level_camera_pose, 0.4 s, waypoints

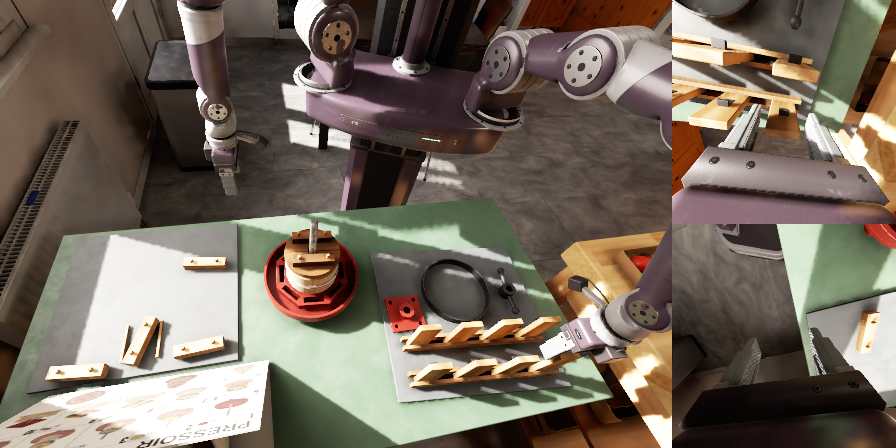R -215 627 603, 0 100 0, 11 0 -99, 70. L 524 645 196, 0 100 0, 100 0 9, 62. Base. Camera 760, 7 80 60, 100 -9 0
R446657401500600500511500401070 L631661299500600500600500509062 B500500500

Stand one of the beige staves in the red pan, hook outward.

L631661299500600500600500509020
